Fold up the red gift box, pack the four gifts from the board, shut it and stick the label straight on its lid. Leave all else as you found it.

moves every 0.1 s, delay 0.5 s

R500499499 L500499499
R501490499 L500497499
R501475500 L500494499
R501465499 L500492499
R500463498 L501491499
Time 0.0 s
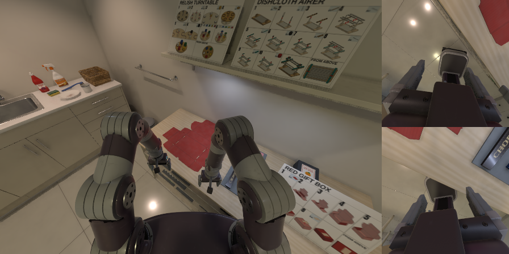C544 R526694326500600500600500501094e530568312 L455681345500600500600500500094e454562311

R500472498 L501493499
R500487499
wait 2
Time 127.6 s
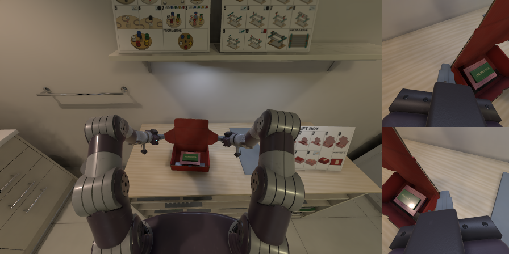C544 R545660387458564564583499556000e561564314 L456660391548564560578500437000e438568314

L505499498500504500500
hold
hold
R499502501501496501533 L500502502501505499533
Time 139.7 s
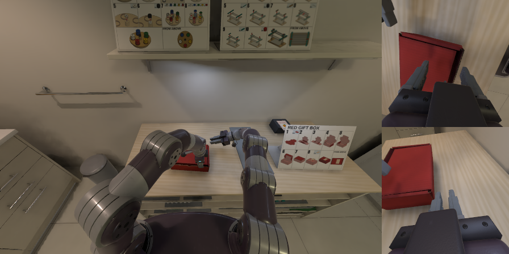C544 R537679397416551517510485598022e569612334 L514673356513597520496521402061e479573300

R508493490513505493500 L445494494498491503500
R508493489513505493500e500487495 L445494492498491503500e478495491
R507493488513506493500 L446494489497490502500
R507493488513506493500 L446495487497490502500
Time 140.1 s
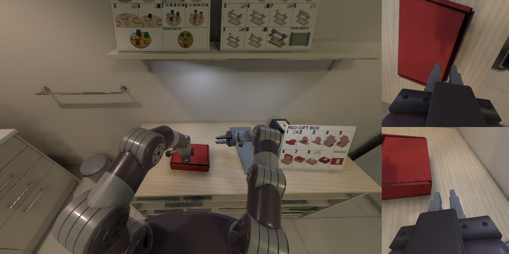C544 R546675395423555533516467593022e574597330 L492671354509598518505518402024e469566297

R507492488513505492500 L446496485497489502500
R508493488512505493500 L448497483497489502500
R508493488512505493500 L449498480497488502500e482492496
R508493489513505493500 L450499478497488502500
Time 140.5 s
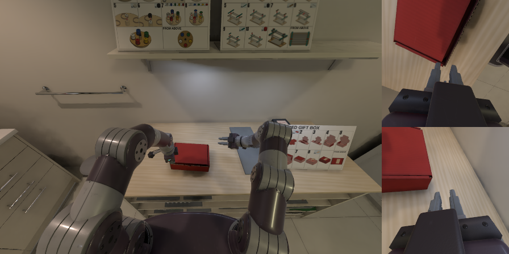C544 R549672391432554549519448583022e574585326 L469668352504599516518515403024e460562294

R507493489513506493500 L450499476496488501500
R507493488513506493500 L451500474496487501500
R507491488513505493500 L453499472497487501500
R508492488513505493500 L455500470497487501500
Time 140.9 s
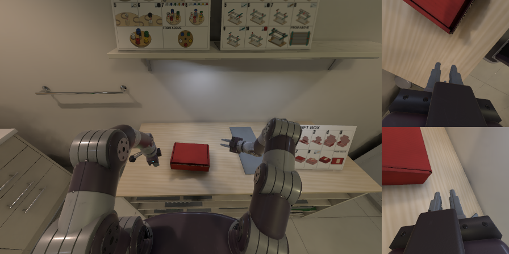C544 R553669386443550565519431570022e575578321 L447666345501599512533511406024e451559291

R509492487513506493500 L455500469497486500500
R509492487514506494500e502503497 L455500468497486500500e479497495
R508491487514505493500 L456501468497486500500
R508491487513505493500 L456502468497486500500
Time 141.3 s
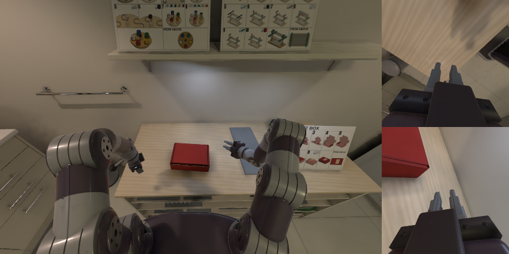C544 R557667381454542578516417554022e576577318 L426667335499600507550506413024e443558288

R508491487513506494500 L456502468497486499500
R507491487514506494500 L456502469497487499500
R507491487514505493500 L456502469497487499500
R507492488513505494500 L459501471497488499500
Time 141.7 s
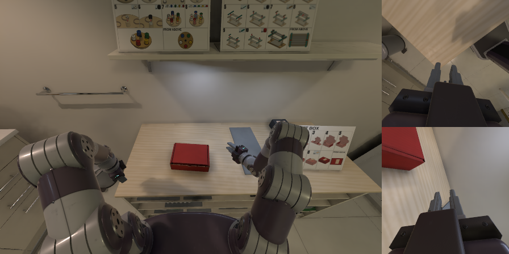C544 R560664376465530589510407535022e577578317 L407668322500600503566502425024e434557284

R505495492508503497500 L474500481498493500500
Re492503487 L491500492
Re491500486 Le500499500
R500499499
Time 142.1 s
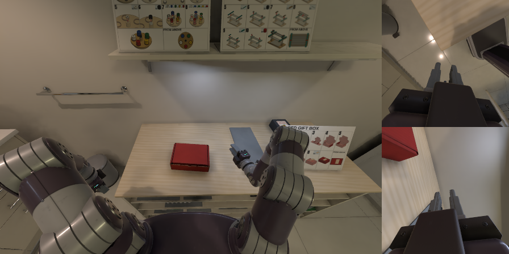C544 R564660370475515596502401516022e580583316 L389669310503600500579498439024e424559282

hold
hold
hold
hold
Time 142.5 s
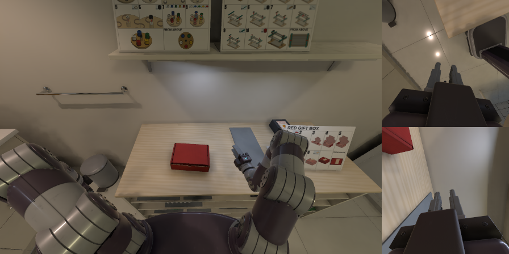C544 R566659368480507598498400507022e581586315 L380669303504600498584496446024e417560279

R500500500
R500500500
L501500500
hold
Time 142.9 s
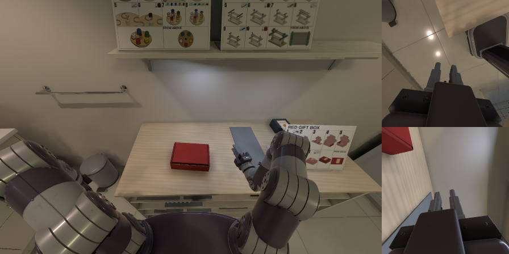C544 R566657368479507598498400507022e579585312 L380668303503600498584496446024e417559280

hold
hold
B500499498
B500498491
L500499499 B499496480
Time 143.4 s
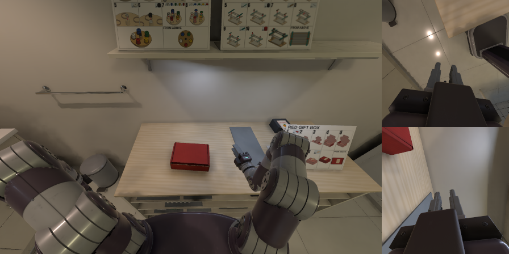C544 R566657368479507598498400507022e579585312 L380668304503600498584496446024e417559280

B498493469
B498490460
B497488451
B496486442
B496485435
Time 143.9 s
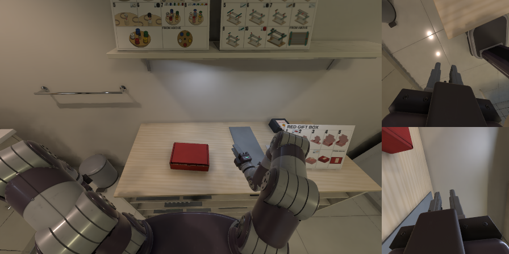C544 R566657368479507598498400507022e580585312 L380668304503600498584496446024e418559280

B496484430
B496482425
B495482422
B495481421
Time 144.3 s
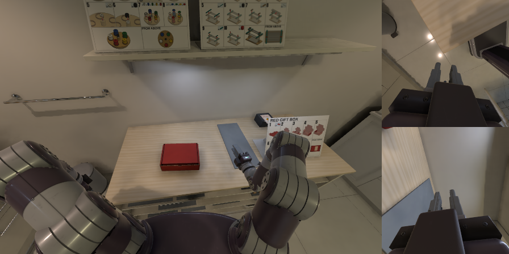C544 R566657368479507598498400507022e580585312 L380668304503600498584496446024e417559280

B495481421
B495482422
B495483425
B496483430
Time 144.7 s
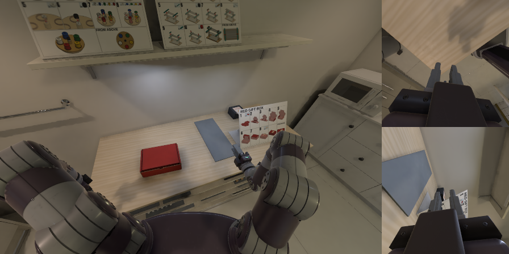C544 R566657368479507598498400507022e580585312 L380668304503600498584496446024e418559280

B496485435
B497487442
B497488450
B498490459
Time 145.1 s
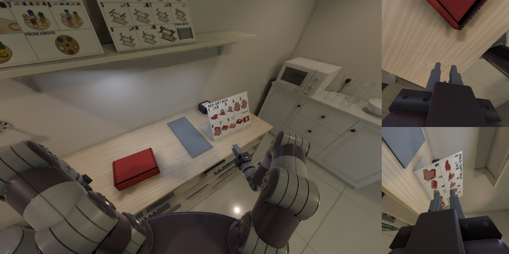C544 R566657368479507598498400507022e579585312 L380668303503600498584496446024e417559280

B498493469
B499495479
B500497490
B504499493
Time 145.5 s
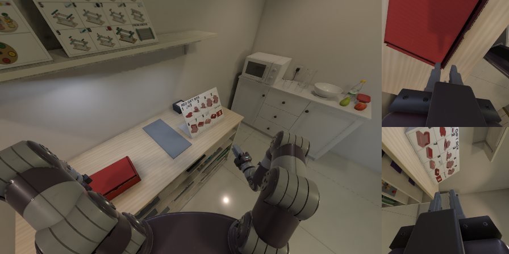C544 R566657368479507598498400507022e581585310 L380668304503600498584496446024e418559281

B512500485
B522500471
B532499457
B541499446
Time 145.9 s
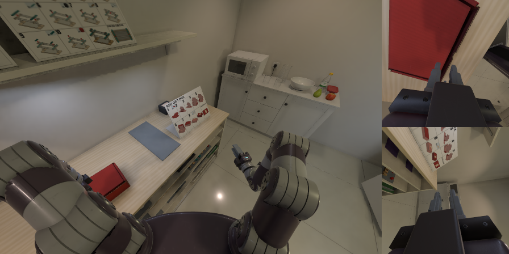C544 R566657368479507598498400507022e579585312 L380668304503600498584496446024e417559280

B548498437
B553497430
B555496427
B555496426
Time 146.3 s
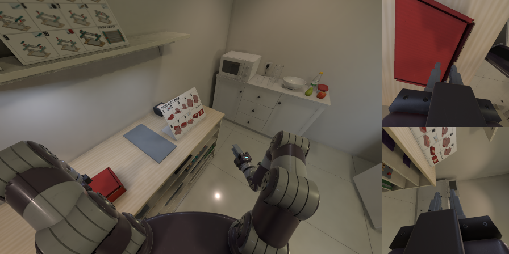C544 R566657369479506598498400506022e580585314 L380668304503600498584496446024e418559281

B554497428
B549498434
B543498443
B535498454
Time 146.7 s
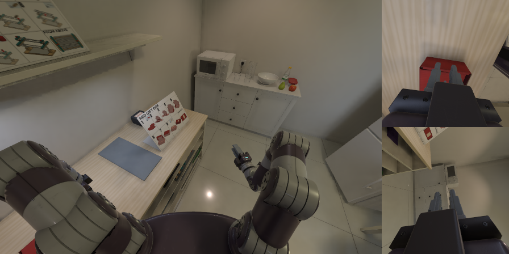C544 R566657368479507598498400507022e580585312 L380668304503600498584496446024e418559280

B525499466
B514500480
hold
hold
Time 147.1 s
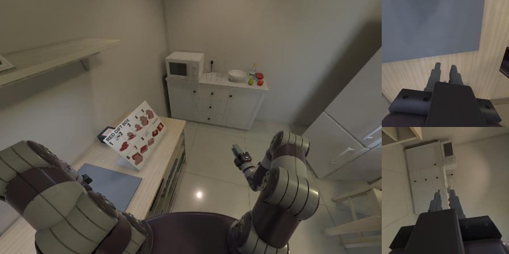C544 R566658368479507598498400507022e579585311 L380668303503600497584496446024e417559279

hold
hold
hold
hold
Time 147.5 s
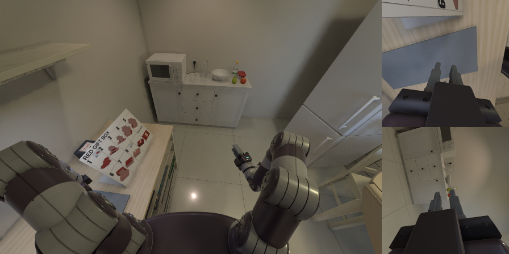C544 R566658367479507598498400507022e579585310 L380668303503600497584496446024e417559278

hold
hold
hold
hold
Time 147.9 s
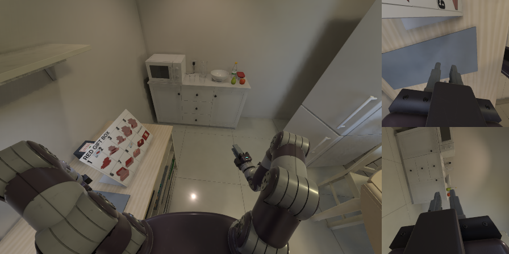C544 R566657368479507598498400506022e579585312 L380668304503600498584496446024e417559280

hold
hold
hold
hold
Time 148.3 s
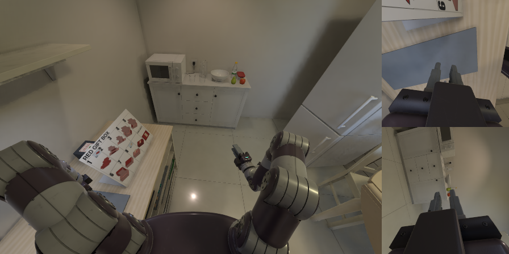C544 R566657368479507598498400507022e579585312 L380668304503600498584496446024e417559280

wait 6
L487500506504500507500
L473501513508500513500
L468500515510500515500
L468499515510500516500
L469499514510500516500
L471499514510500515500
L476499509507499513500
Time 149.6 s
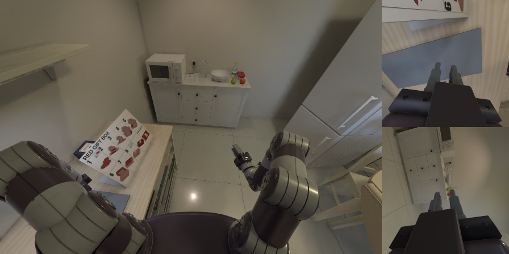C544 R566657368479507598498400507022e579585312 L376668306497600502584504446024e417559280

L484498506505499509500
L490499506504500506500
L490499505504500506500
L490499505504500506500
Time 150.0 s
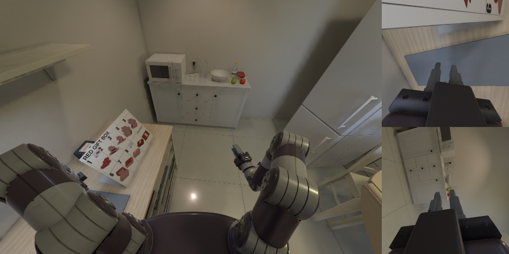C544 R566657368479507598498400507022e579585312 L363668312475596516581529449024e416561279

L487499506505500507500
L481498509507500511500
L475496512509500514500
L474496512510501515500
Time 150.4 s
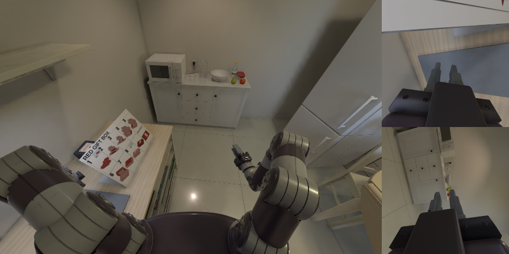C544 R566657368479507598498400507022e579585312 L356668316464591522577542452024e415563280

L475496513510502516500e504526498
L476496513511502516500e483504507
Re500500500 L471495514512502519500e481508507
L471494513515503522500e482513505
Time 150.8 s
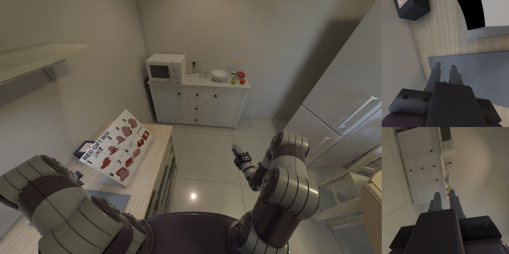C544 R566657368479507598498400507022e579585312 L348668320452583530570556456024e417569278

Re501499501 L478494511516503524500e485513504
L484497509518503526500e487517503
L488499509520504529500
Re501501501 L487500513524505534500e479521508
